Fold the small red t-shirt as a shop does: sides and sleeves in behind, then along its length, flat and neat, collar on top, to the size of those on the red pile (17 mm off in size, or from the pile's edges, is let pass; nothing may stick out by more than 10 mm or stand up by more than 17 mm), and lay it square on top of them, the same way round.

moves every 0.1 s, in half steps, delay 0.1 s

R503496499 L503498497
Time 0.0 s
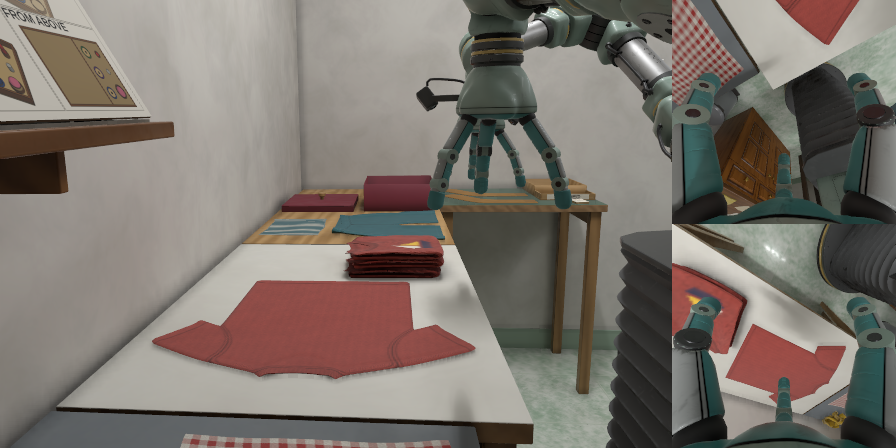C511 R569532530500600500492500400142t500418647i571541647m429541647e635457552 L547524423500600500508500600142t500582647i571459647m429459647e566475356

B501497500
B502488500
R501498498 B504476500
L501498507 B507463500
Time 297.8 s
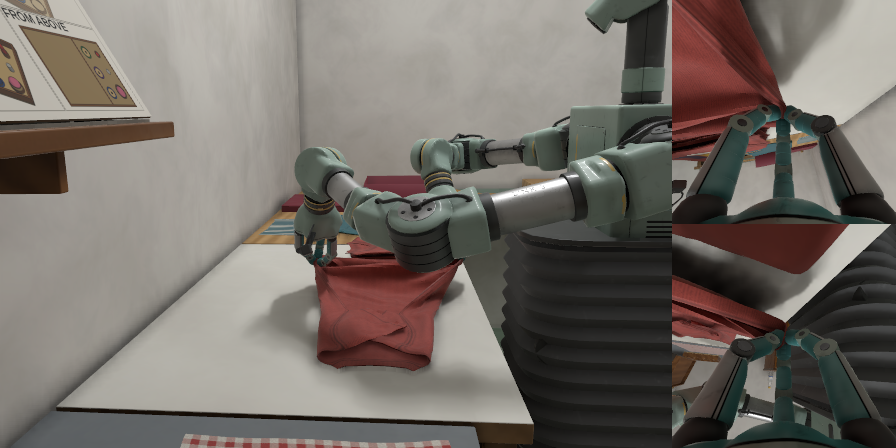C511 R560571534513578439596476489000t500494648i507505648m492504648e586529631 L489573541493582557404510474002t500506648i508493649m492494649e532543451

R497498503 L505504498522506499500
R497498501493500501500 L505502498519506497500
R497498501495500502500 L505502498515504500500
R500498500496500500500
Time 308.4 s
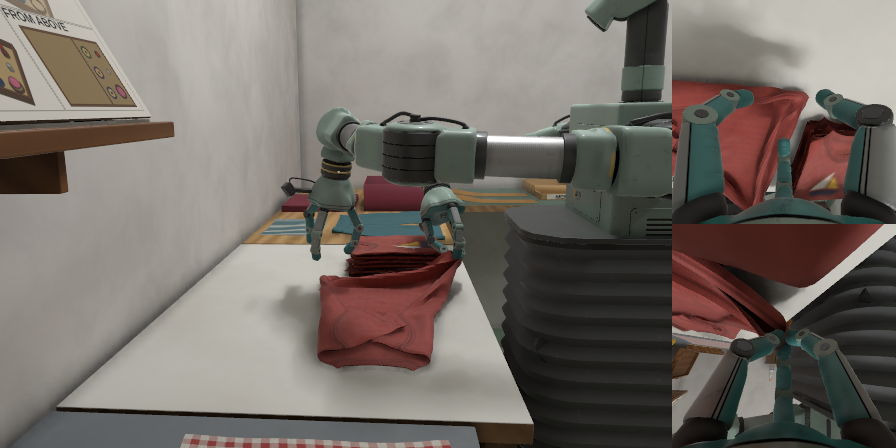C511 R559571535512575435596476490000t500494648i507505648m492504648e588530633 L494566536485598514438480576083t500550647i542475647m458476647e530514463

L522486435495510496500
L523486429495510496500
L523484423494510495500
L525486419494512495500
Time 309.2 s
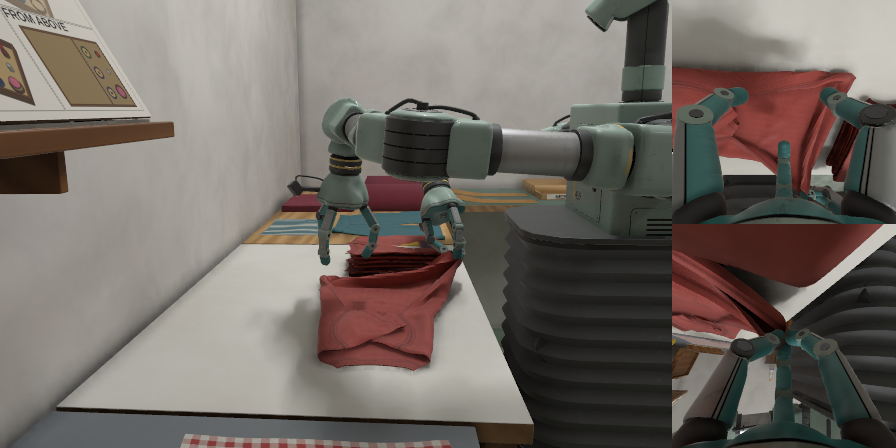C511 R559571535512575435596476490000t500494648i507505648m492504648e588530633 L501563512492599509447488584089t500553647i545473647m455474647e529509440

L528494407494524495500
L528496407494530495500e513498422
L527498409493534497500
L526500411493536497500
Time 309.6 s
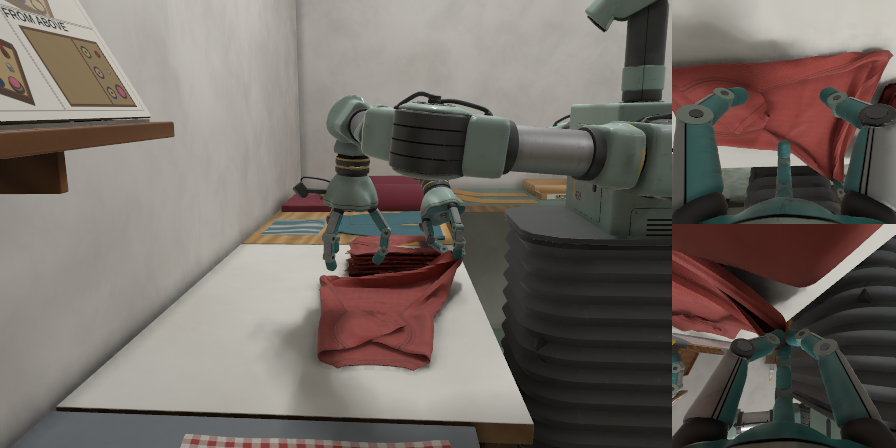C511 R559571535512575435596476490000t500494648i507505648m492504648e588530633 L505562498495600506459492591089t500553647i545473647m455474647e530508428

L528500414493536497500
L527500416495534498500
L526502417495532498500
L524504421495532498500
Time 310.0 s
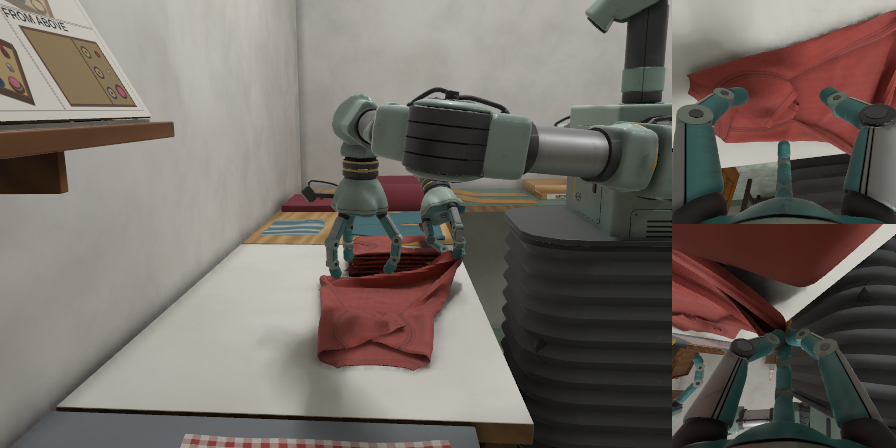C511 R559571535512575435596476490000t500494648i507505648m492504648e588530633 L509563486497600504477496597089t500553647i545473647m455474647e534506417

L524504427495530496500
L521504433495528496500
L519504438495524498500
L518504445495522498500
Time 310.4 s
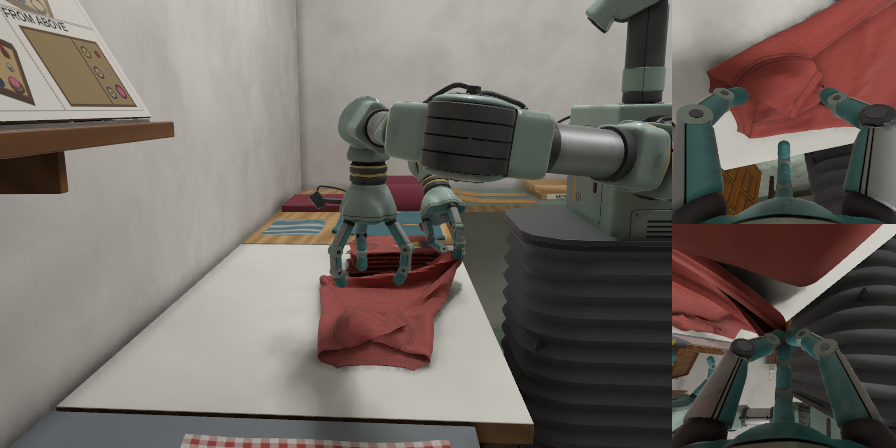C511 R559571535512575435596476490000t500494648i507505648m492504648e588530633 L512564475499600502492498600089t500553647i545473647m455474647e537505408

L516504450496520498500
L514504458496518498500
L511502470
hold
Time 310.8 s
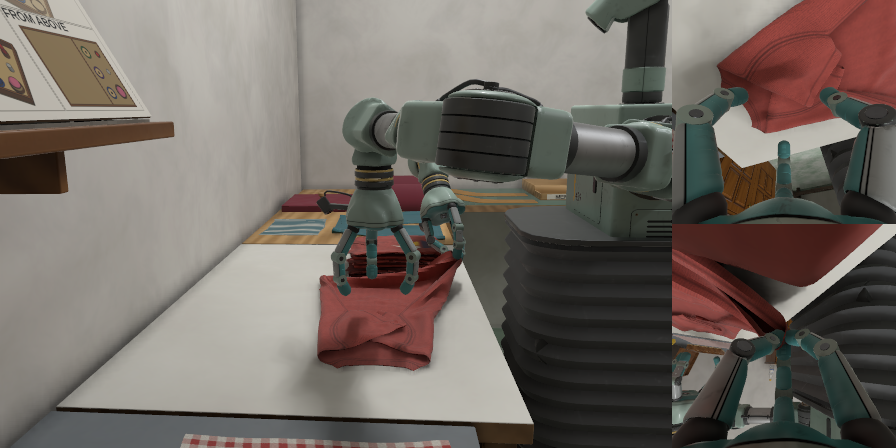C511 R559571535512575435596476490000t500494648i507505648m492504648e588530633 L514565468500600500501500600089t500553647i545473647m455474647e540505403

hold
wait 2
L500510500
L500524500
L500544500
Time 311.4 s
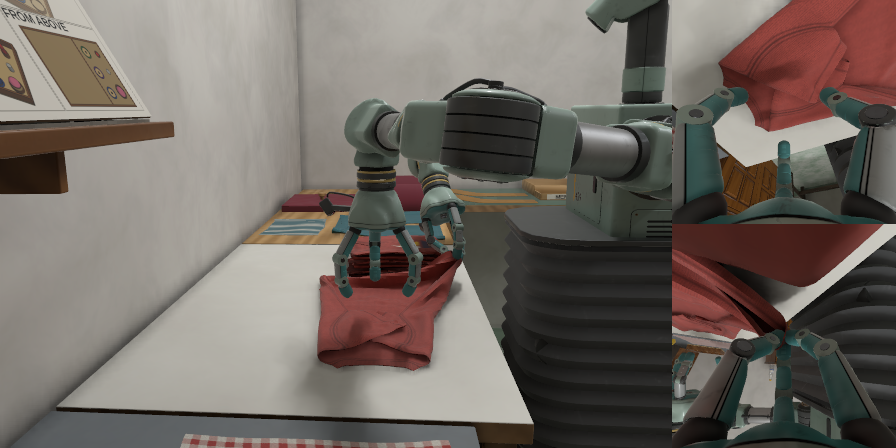C511 R559571535512575435596476490000t500494648i507505648m492504648e588530633 L515565467500600499503501600089t500553647i545473647m455474647e541505402

L502556501500502500500
L501564503
L501566503503502499500
L501562503
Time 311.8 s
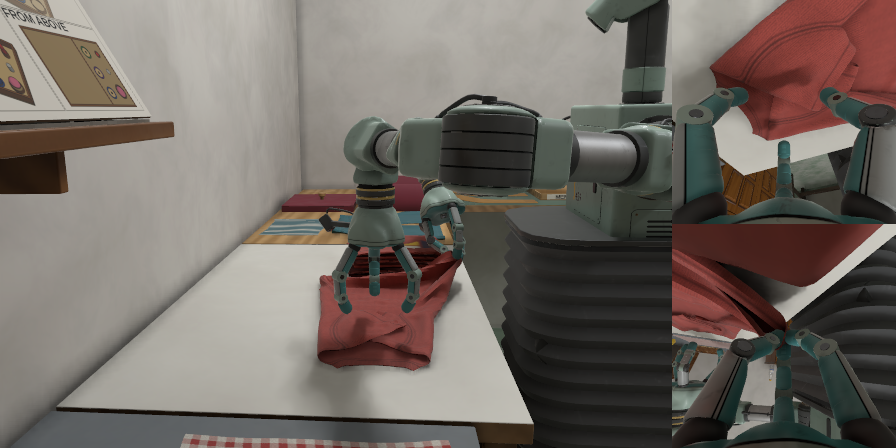C511 R559571535512575435596476490000t500494648i507505648m492504648e588530633 L514574467500600499503501600089t500553647i545473647m455474647e540511402

L502552501
L503534499
hold
hold
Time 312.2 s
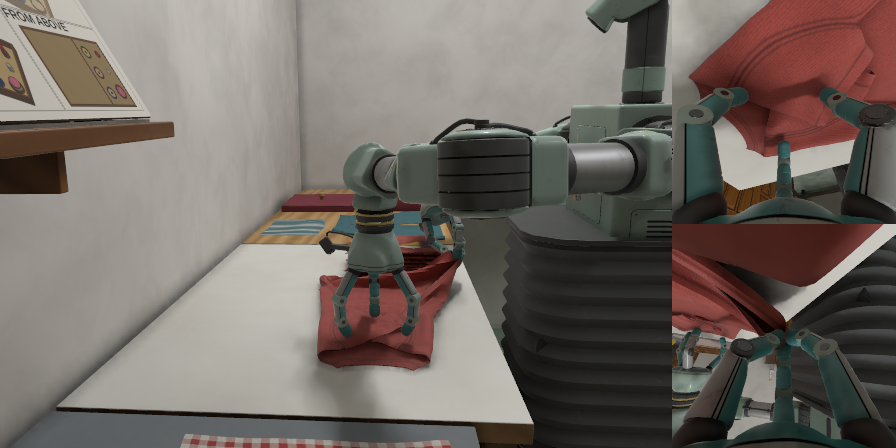C511 R559571535512575435596476490000t500494648i507505648m492504648e588530633 L514582468501600500503500600089t500553647i545473647m455474647e539516402

hold
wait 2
L502500501499500502500
L502504501
L502506501
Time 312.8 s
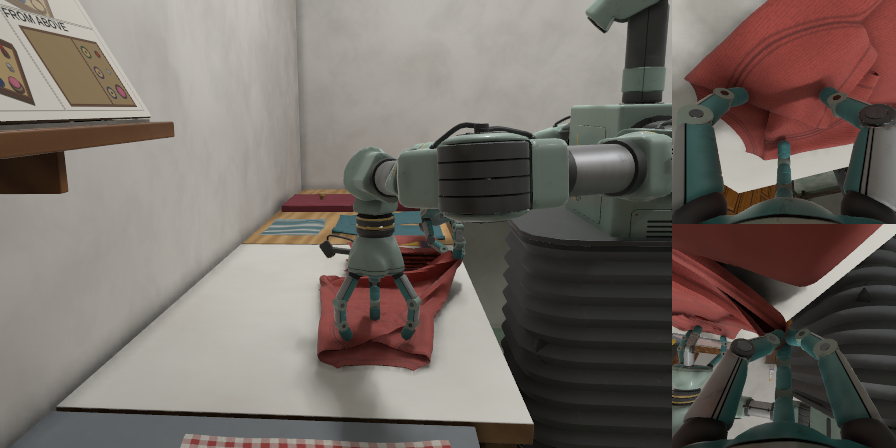C511 R559571535512575435596476490000t500494648i507505648m492504648e588530633 L514583468500600500503500600089t500553647i545473647m455474647e539516402

L503506499
L503506499
L503506499
L503506499
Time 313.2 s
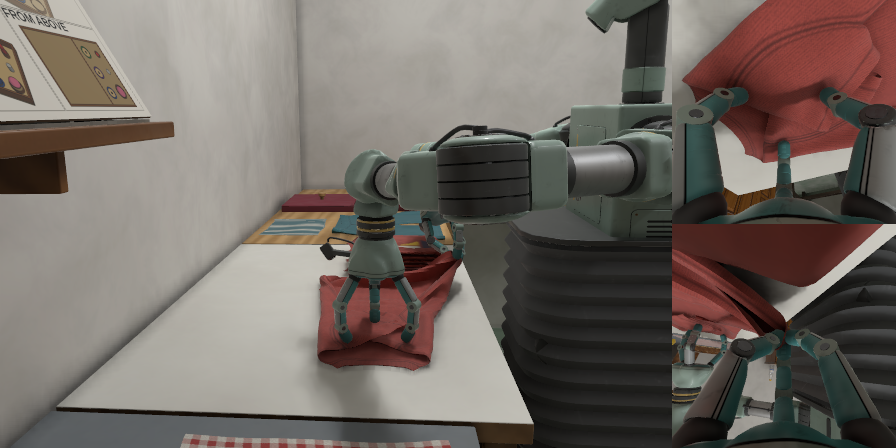C511 R559571535512575435596476490000t500494648i507505648m492504648e588530633 L514584468500600500503500600089t500553647i545473647m455474647e539517402

L501506498
L501506498
L501506498
L503506499
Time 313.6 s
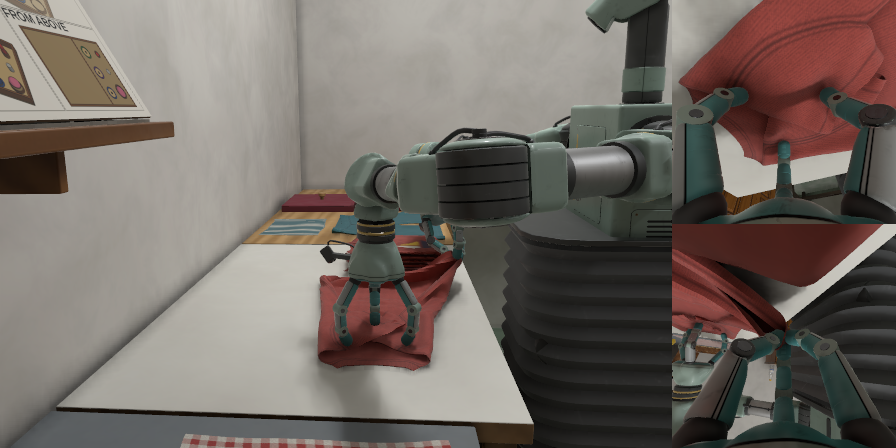C511 R559571535512575435596476490000t500494648i507505648m492504648e588530633 L514585468500600500503500600089t500553647i545473647m455474647e539517402

L503506499
L503498499
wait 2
Li501500499m499499500
hold
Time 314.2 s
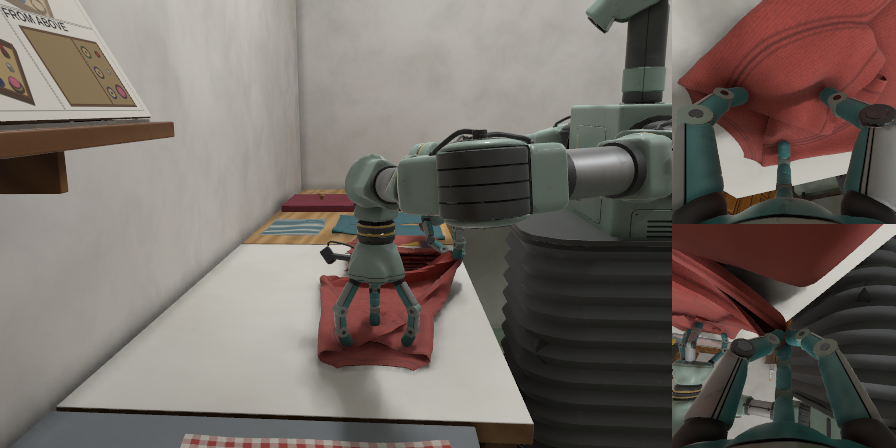C511 R559571535512575435596476490000t500494648i507505648m492504648e588530633 L514585468500600500503500600090t500553647i546473646m454473646e539517402

hold
R502498495 L502498496
R501498492 L501500492498498499500
R502500486502500501500 L499500487
R501500483 L499500482
R501502478504500500500 L499498478t500499500i500500501
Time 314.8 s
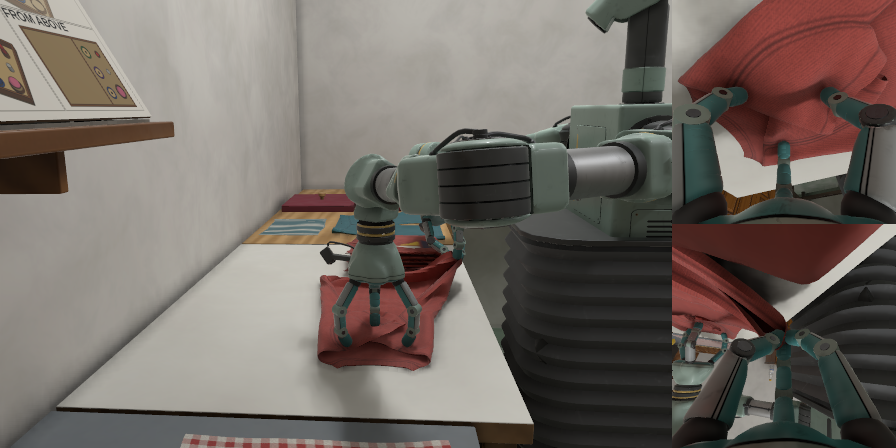C511 R559571534512576436596476490000t500494648i507505648m492504648e587530632 L514585467500600500503500600091t500554647i546474646m454473646e540517402

R500502476 L500498476500500500500
R501502474504500500500 L501498474i499500501
R501502474 L501500474
R501502472504500500500 L500500471t500498500
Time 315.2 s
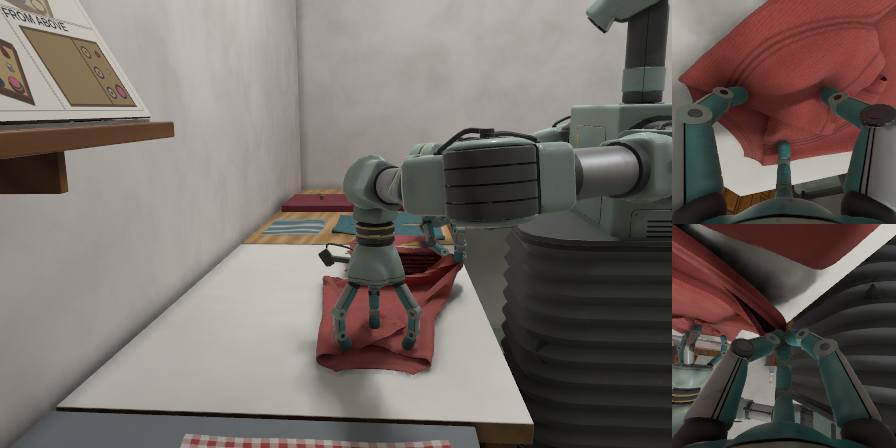C511 R559572531512577437596476489000t500494648i507505648m492504648e584531630 L514585464500600500503500600091t500554647i546474647m454473646e541517400

R501502472 L500500471
R500502471504500500500 L500498471
R500502471504500500500 L500498470
R500502471504500500500 L500498471i500499500
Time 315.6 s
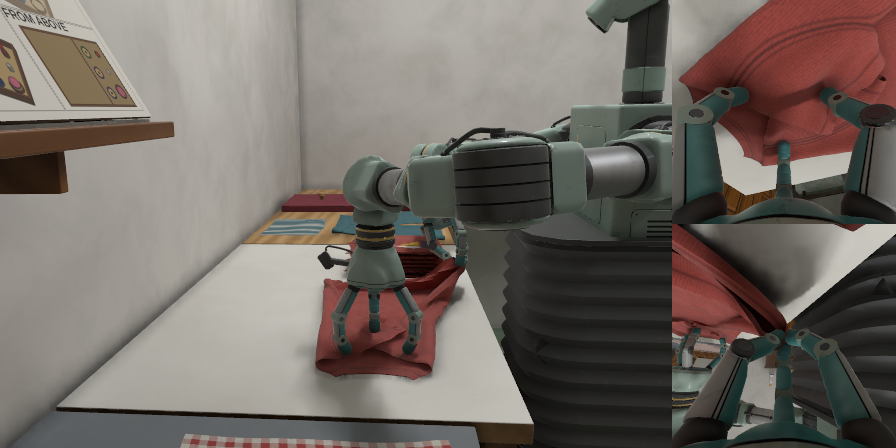C511 R559573526513578439596476489000t500494648i507505648m492504648e578531626 L514585459500600500503500600090t500553646i546474647m454473646e543517396

R500502471 L500500471m499500501
R501502472504500500500 L499500473m500500501
R501502474 L499500473m500501500
R502502477 L500498476
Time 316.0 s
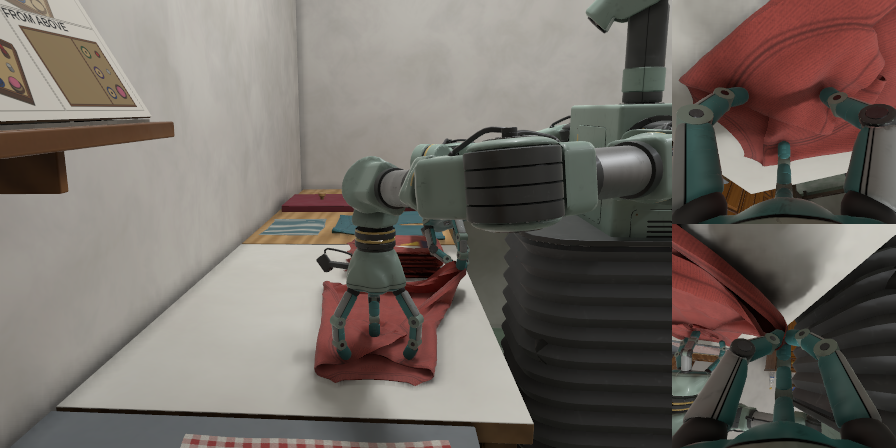C511 R558574522513579441596476488000t500494648i507505648m492504648e574532622 L513585455500600500503500600090t500553646i545474647m454473647e545516393

R500502480502500501500 L501498478m500500499
R501502483502500501500 L502498481t500499501
R500502485 L500500485m500499500
R502500490502500501500 Li501499499
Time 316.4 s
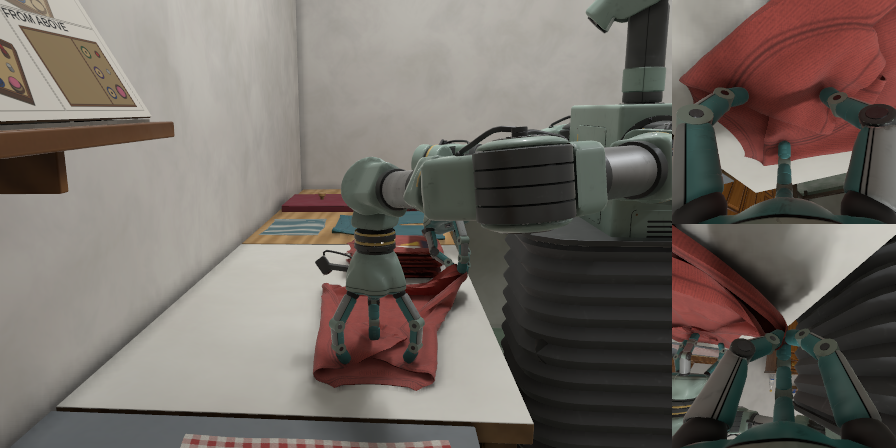C511 R558574519513580442596476488000t500494648i507505648m492504648e571532620 L513585452500600500503500600089t500553647i545474647m454474646e547516391

L501500494t500499500
hold
hold
hold
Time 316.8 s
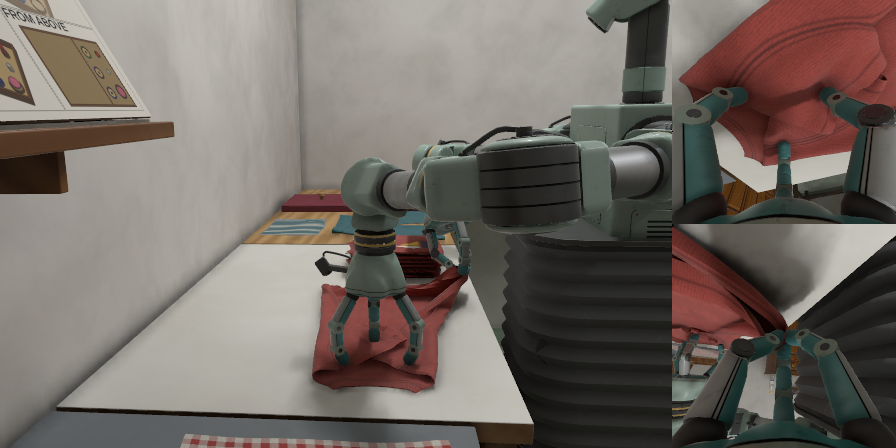C511 R558575518513581442596476488000t500494648i507505648m492504648e571532619 L513585451500600500503500600090t500553647i546473646m454474647e547516390

hold
Lt500498499
R502498501 Li500500501
hold
Lt500499500
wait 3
R498496504503504499500 Lt500500501
R496494509503508497500
R494490513506514496500
R491488516507518494500
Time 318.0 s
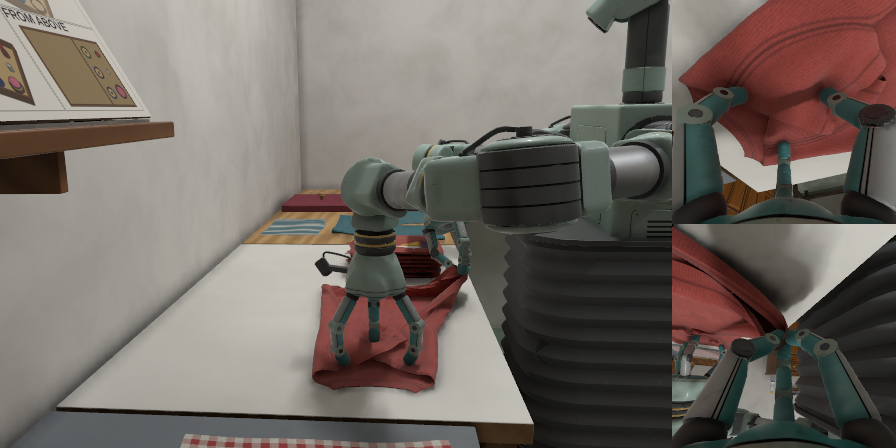C511 R558574519512581443596476486000t500494648i507505648m492504648e571531620 L513585451500600500503500600090t500553647i546473647m454474647e547516390

R490488517507520494500
R487488520508522492500 Lt500500499
R486488522508524492500
R486488522510526493500 Li499500499
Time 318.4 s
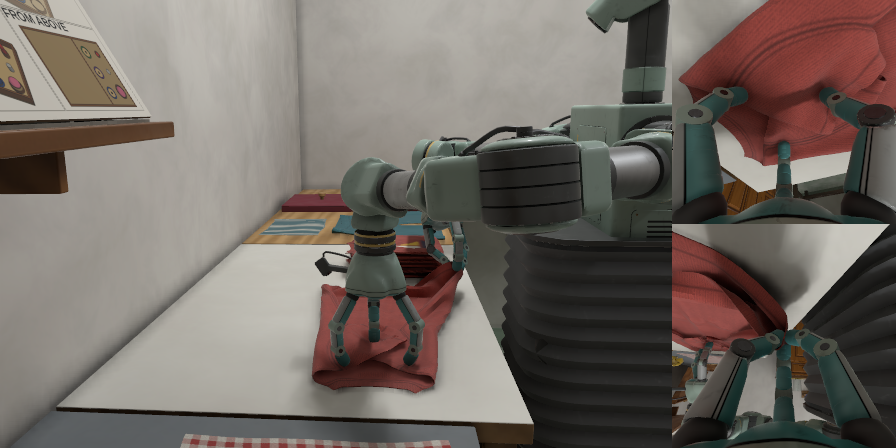C511 R556573521509583444593474476000t500494648i507505648m492504648e572530620 L513585451500600500503500600090t500553647i546473647m454474647e547516390

R485490519510528493500
R485490519510528493500
R483492519508530492500
R483492519508530492500
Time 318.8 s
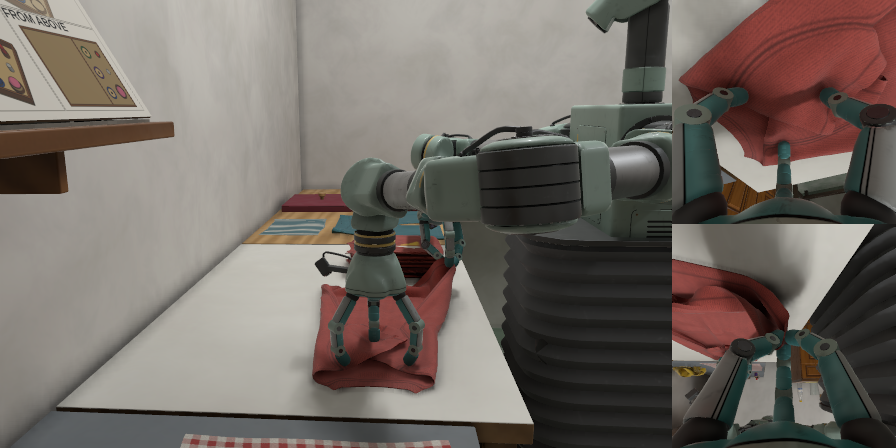C511 R553572524505585447588472462000t500494648i507505648m492504648e572528622 L513585451500600500503500600090t500553646i545474646m454474647e547516390

R484492517507528494500 Lt500500501i500500501
R485492515507526494500
R488494512506524496500 Li500500501
R489496510504522495500
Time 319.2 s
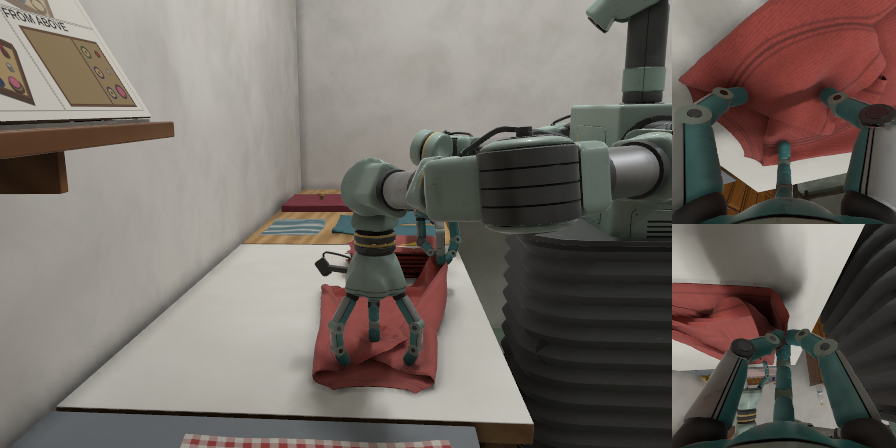C511 R550571527500587451579470447000t500494648i507505648m492504648e573526622 L513585451500600500503500600090t500553647i546473647m454474647e547516390

R490496509504520495500
R492496508504516495500
R496496505503512497500
Lt500501500m501499500
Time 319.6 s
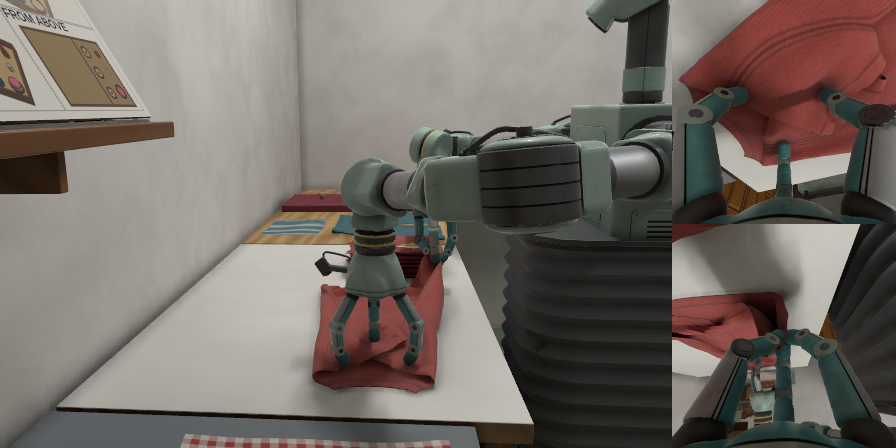C511 R548571529497588453572469438000t500494648i507505648m492504648e573526622 L513585451500600500503500600090t500553647i546474647m454474647e547516390

hold
hold
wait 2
L503480503t500492500i493504500m507505500
L502462505t500488500i490506500m510507500
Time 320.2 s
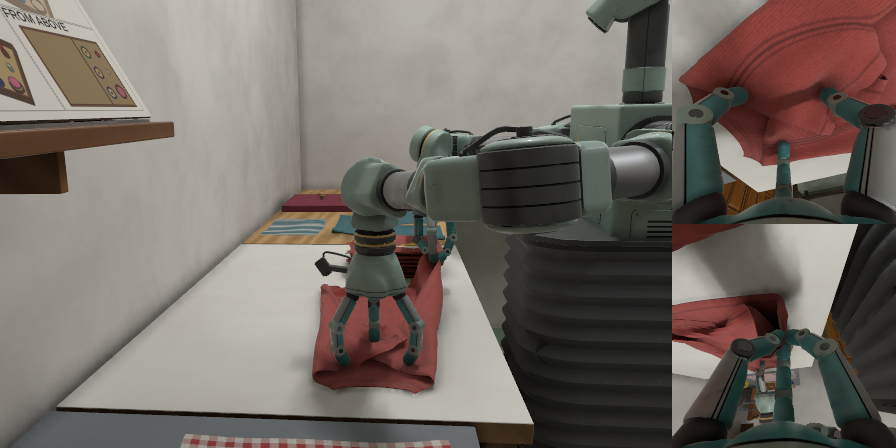C511 R548571529496588454571470437000t500494648i507505648m492504648e573525622 L513585451500600500503500600090t500553647i546474647m455473647e547516390

L501448512i490506500m510507500
R502498501 L500444515t500488500i490506500m510506500
L503454519500492500500t500488500i489506500m510506500
L501466522500484500500t500487500i489506500m511506500
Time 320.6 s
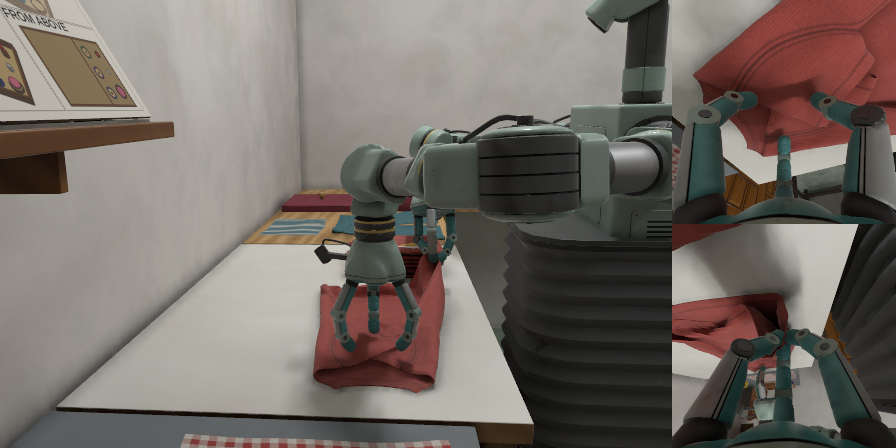C511 R548571529496588454571470437000t500494648i507505648m492504648e573525622 L513579452500600500503500600061t500538647i534480647m466481647e547512391

L503478528500474500500t500494498i492504498m507504498
L501484533500468500500t500486495i482511493m518510493
L502486540499462502500t500497499i497502499m503502499
L502488545500460500500t500491498i490506497m509505497
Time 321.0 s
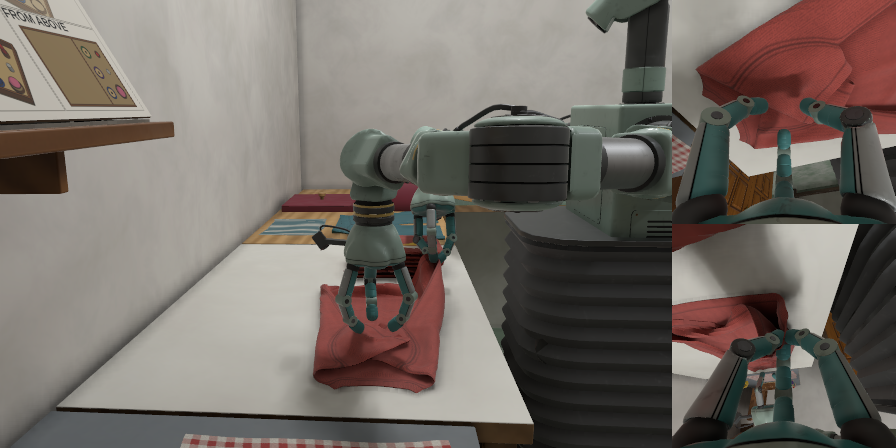C511 R548571529496588454571470437000t500494648i507505648m492504648e573525622 L513575456500600500490500599029t500524644i519489644m481489643e544511395

L503488552500458500500t500505503i507496504m494496504
L503490556500456500500
L504492561500454500500
L502492564500454500500
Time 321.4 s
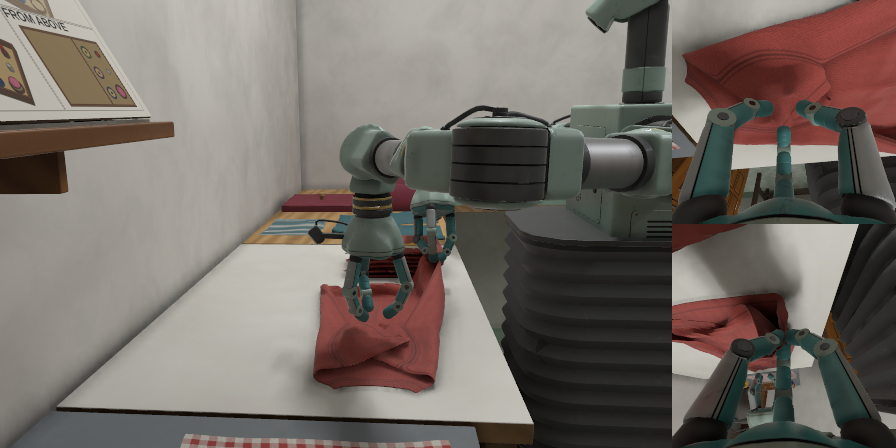C511 R548571529496588454571470437000t500494648i507505648m492504648e573525622 L513574464500600500468501595036t500527646i523487647m478487646e540512401

L503492567499452502500i501499500
L502494569499452502500m499500500
L504494570499450502500
L504496570502450501500
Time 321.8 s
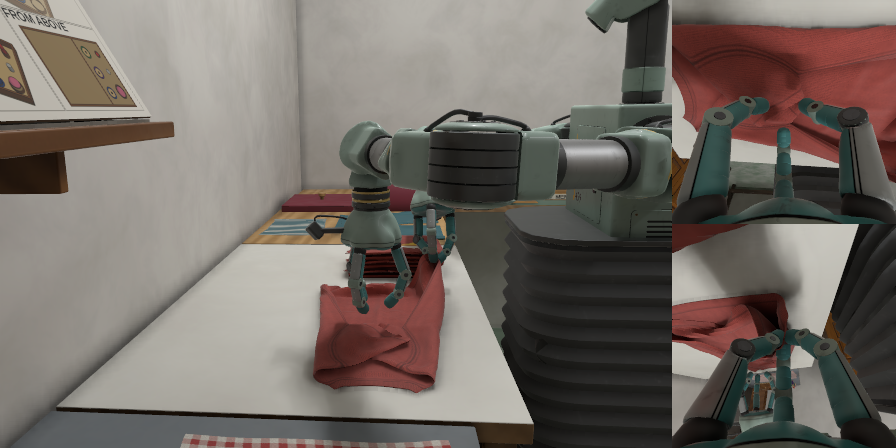C511 R548571529496588454571470437000t500494648i507505648m492504648e573525622 L513573474500600499445501584039t500528647i524486647m476486647e536513410

L504498565502450501500
L503500563502450501500
L503502558500452500500
L503504556500452500500
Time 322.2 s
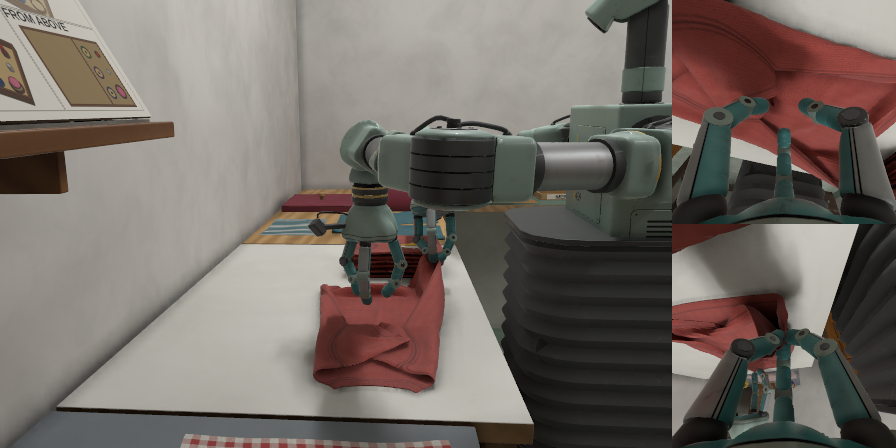C511 R548571529496588454571470437000t500494648i507505648m492504648e573525622 L513573483500600500427500569040t500528647i524486647m476486647e533515416

L504508554500454500500
L505510553500454500500
L504514550500456500500
L504516550500456500500
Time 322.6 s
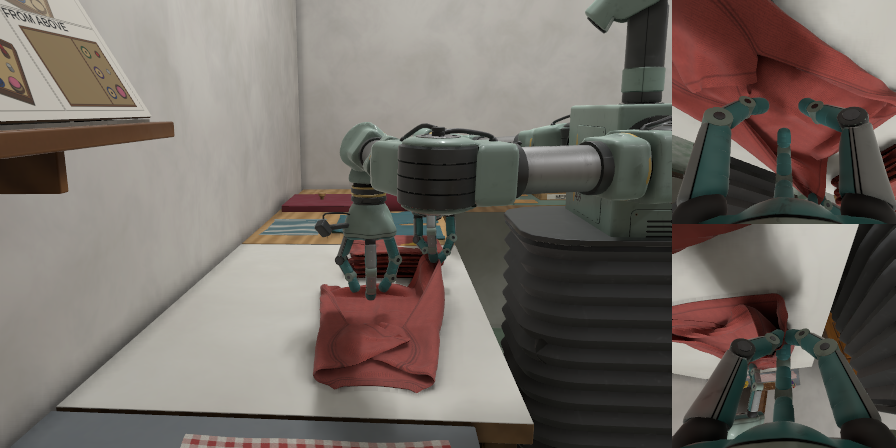C511 R548571529496588454571470437000t500494648i507505648m492504648e573525622 L513574492500600499412501548040t500528647i524486647m476486647e531517424

L504516550502460501500
L505518548501462503500
L505518548501464503500
L506518546500468500500
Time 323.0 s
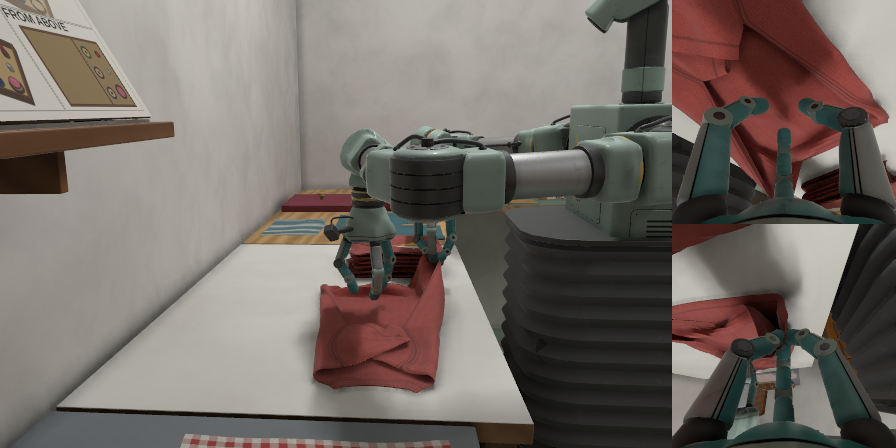C511 R548571529496588453571470437000t500494648i507505648m492504648e573525622 L514577500500600500404500528040t500528647i524486647m476486647e529521431

L506522546500476500500
L506526544500484500500
L506530544
L505530542
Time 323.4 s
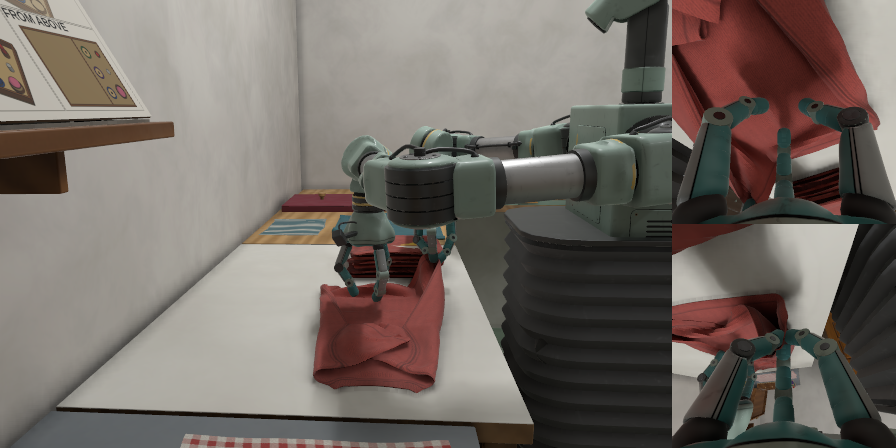C511 R548571529496588453571470437000t500494648i507505648m492504648e573525622 L514581508500600499401500513040t500528647i524486647m476486647e528525440

R503498497 L506524540
R503500497499498502500 L505516537
R506500496e499496497 L505506537
R508502497501496503500 L505502537
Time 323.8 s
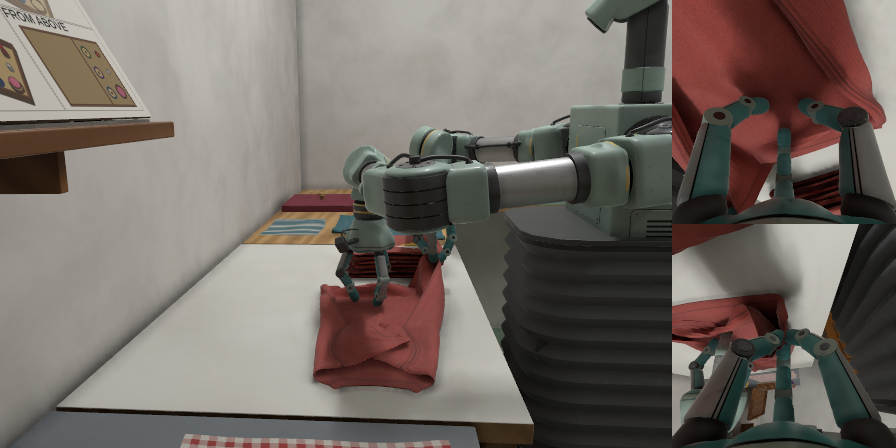C511 R548571529496588453571470437000t500494648i507505648m492504648e573526622 L515585514500600499401500512040t500528647i524486647m476486647e528527446

R508502497501496503500 L505498537
R508504497501496503500 L506498536
R508504497499496502500 L506498536e503508537
R511504496499496502500 L506498536e504512539
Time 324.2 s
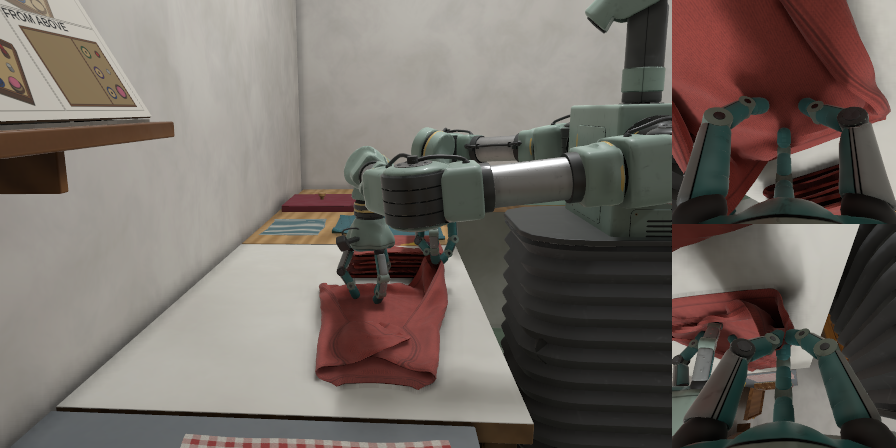C511 R549572529496588453573471438000t500494648i507505648m492504648e573525623 L515585520500600499401500512040t500528647i524486647m476486647e529527452

R511504496501496503500 L505498537e505508537
R511504496501494503500 L505498537e505502537
R511504496501494503500 L503496537e505500537
R509504495 L505496537
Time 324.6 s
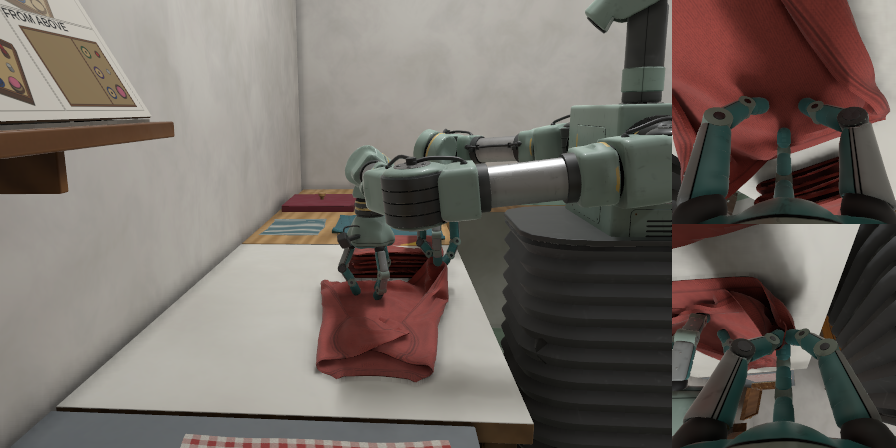C511 R550573529496588453575472440000t500494648i507505648m492504648e573526623 L516586526500600499401500512040t500528647i524486647m476486647e529528458

R509504495501496503500 L506498536
R508502497501496503500 L505498537
R508502497 L504498535
R506502496499498502500 L504498535
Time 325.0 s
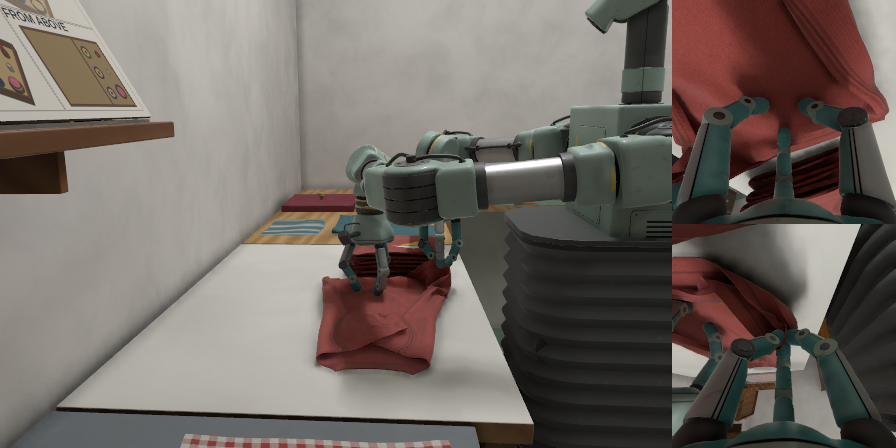C511 R551573528496588453577473442000t500494648i507505648m492504648e573526623 L516586531500600499401500512040t500528647i524486647m476486647e530528462

R505500498499498502500 L505498524m499499500
hold
hold
hold
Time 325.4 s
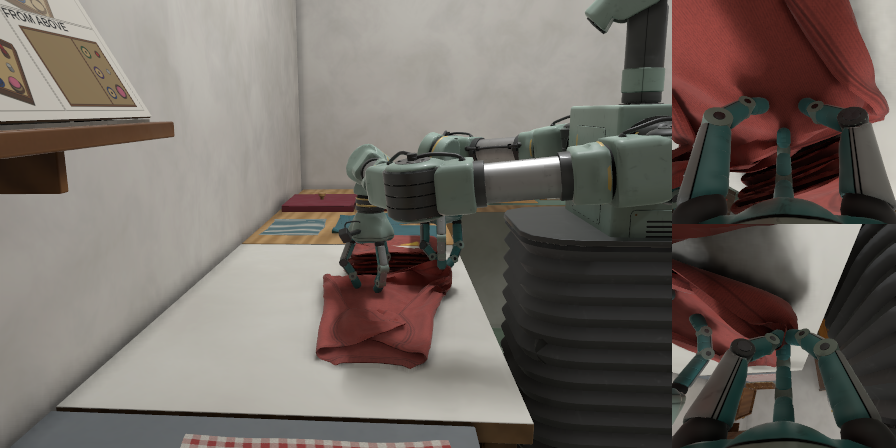C511 R552574528496588453578473443000t500494648i507505648m492504648e574526623 L517586536500600499401500512040t500528647i524486647m476486646e531528467

R502498496 Lm498500501
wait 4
R502498496
hold
hold
L502480496t500508500i507496500m491496500
L500462496t500517500i514492500m481491500
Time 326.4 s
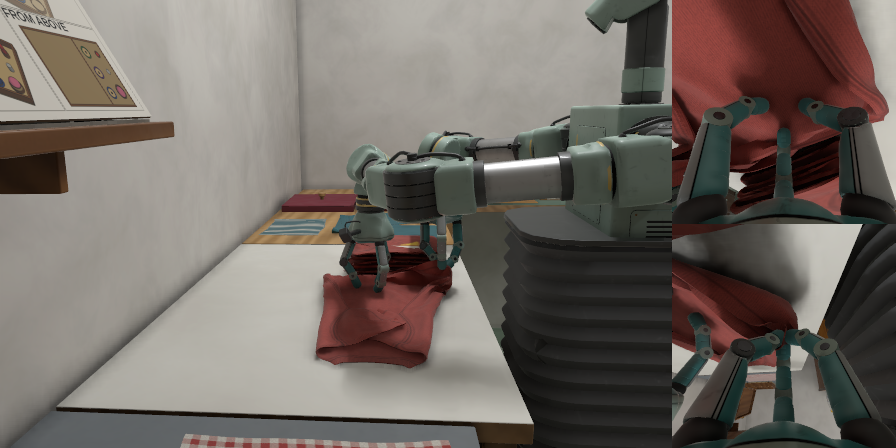C511 R552574528496588453578473443000t500494648i507505648m492504648e573527623 L517586536500600499401500512040t500528647i524486647m476486647e531528467

L501448492t500523500i520489500m472485498
L500448489502502501500t500518500i516491500m482490499
L500456485502510501500m493495499
L501466478502520501500
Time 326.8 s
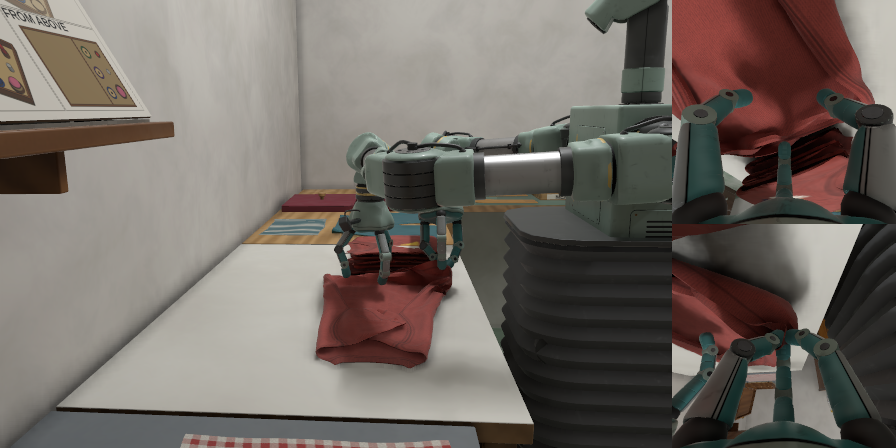C511 R552574528496588453578473443000t500494648i507505648m492504648e573527623 L516579535500600500401500512088t500551647i543475647m452473646e530524466

L500474471500528500500m502500501
L500480465500532500500
L500480456500536500500
L499480447500538500500
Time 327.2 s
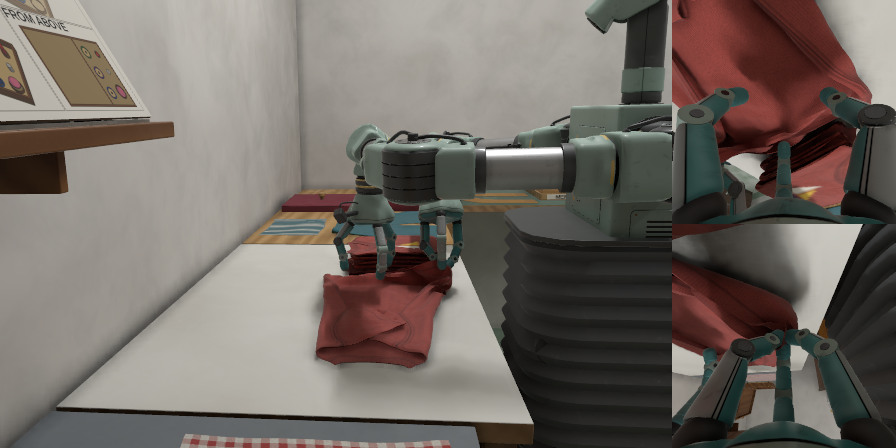C511 R552574528496588453578473443000t500494648i507505648m492504648e573527623 L516575531499600500403499526090t500553647i545474647m453473647e529520463

L500482436500540500500
L499484429500542500500
L499486423500544500500
L500486417500544500500
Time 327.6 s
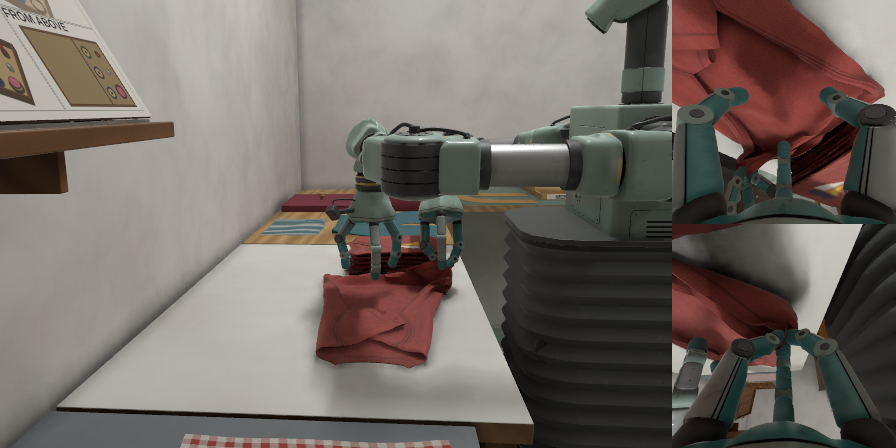C511 R552574528496588453578473443000t500494648i507505648m492504648e573527623 L516573521499600500412499548090t500553647i545474647m454473647e528517451

L501488415498546499500e501490419
L500490412500546500500
L500494417498548499500
L500496417500548500500
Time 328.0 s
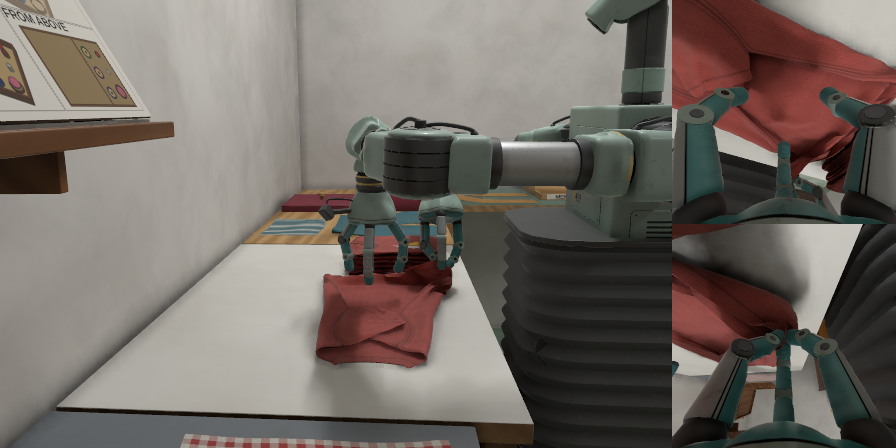C511 R552574528496588453578473443000t500494648i507505648m492504648e573527623 L515571508499600500427499568090t500553647i545474647m454473647e528515438

L499498419500548500500
L498498416500548500500
L500500412500548500500
L498502411500546500500
